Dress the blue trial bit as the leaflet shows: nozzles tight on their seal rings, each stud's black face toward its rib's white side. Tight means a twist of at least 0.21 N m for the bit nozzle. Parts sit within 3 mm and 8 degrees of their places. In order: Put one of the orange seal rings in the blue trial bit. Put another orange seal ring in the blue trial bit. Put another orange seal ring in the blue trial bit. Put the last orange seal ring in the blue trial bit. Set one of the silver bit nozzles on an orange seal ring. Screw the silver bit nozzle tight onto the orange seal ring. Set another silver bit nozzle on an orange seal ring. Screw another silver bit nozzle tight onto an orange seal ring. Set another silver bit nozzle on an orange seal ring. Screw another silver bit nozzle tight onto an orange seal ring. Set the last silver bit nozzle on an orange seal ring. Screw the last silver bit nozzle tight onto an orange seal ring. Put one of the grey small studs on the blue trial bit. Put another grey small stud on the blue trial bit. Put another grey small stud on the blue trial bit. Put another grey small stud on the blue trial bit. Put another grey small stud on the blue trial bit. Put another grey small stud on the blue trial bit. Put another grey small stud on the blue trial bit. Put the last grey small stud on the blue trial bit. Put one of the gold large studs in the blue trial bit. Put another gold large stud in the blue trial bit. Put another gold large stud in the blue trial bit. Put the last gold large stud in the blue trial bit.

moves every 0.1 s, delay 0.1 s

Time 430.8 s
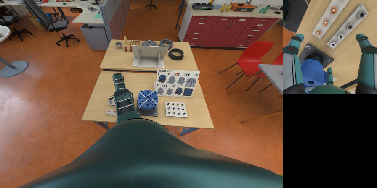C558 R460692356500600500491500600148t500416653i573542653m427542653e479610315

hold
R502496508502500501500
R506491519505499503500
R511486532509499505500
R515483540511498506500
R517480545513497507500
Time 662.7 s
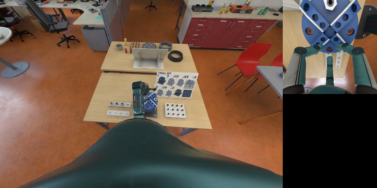C558 R501681360500600500448500415040t500472652i525514652m475514652e497640282

R449501503500489501500
R450503505500486501500
R449507506500484501500
R449511506500483501500
R450513506500483501500
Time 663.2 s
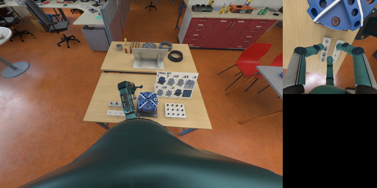C558 R475683363500600500469500405040t500472652i525514652m475514652e489638285

R456514505500485500500
R462512504500487500500
R470511504500490501500
R478509504501492501500
R484507503501494501500
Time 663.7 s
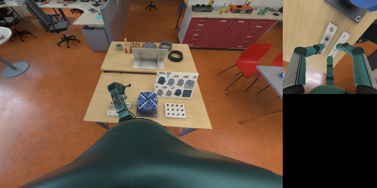C558 R455690365500600499492499400040t500472652i525514652m475514652e482634289

R488505502500496500500
R492503502500497500500
R496502502
hold
R500500500
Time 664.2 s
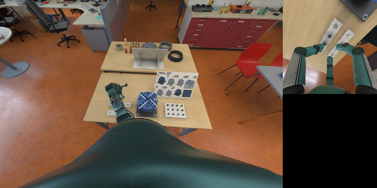C558 R451692366500600500498500400040t500472652i525514652m475514652e480633290

hold
R500500500
hold
R500504500e500504500
R500510500e500510500
R500518500e500518500
R500524500e500522500
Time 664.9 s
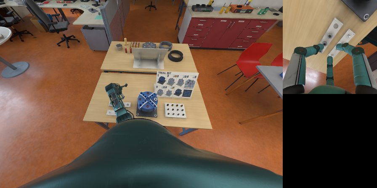C558 R450692366500600500498500400040t500472652i525514652m475514652e480634290

R500529500e500523500
R500526500e500522500
R500522500e500522500
R500520500e500522500
R500522500e500522500
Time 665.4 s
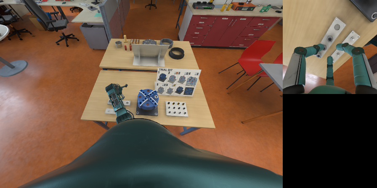C558 R450694366500600500498500400040t500472652i525514652m475514652e480634290

R500522500e501522500
R500521500e501522500
R500521500e501522500
R501521500e501522500
R501519500e501522500
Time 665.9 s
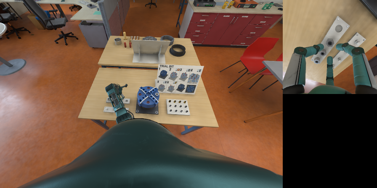C558 R450694366500600500498500400040t500472652i525514652m475514652e480634290

R500514500e500521500
hold
hold
hold
hold
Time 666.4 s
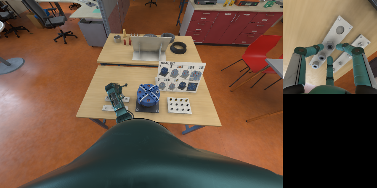C558 R450692366500600500498500400040t500472652i525514652m475514652e480633290

hold
R500501500
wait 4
R501504500
R501507500
R501511499
